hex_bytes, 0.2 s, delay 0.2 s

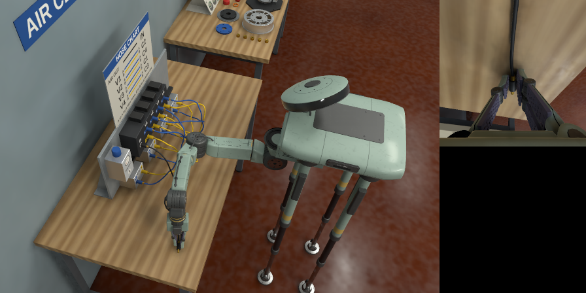R -104 1506 750, 1 98 -21, 100 0 3, 15. Base. Camera 1528, 3 76 64, 100 -4 0

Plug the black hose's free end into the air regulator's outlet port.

8087DE6CC8097FF837FFF800800800
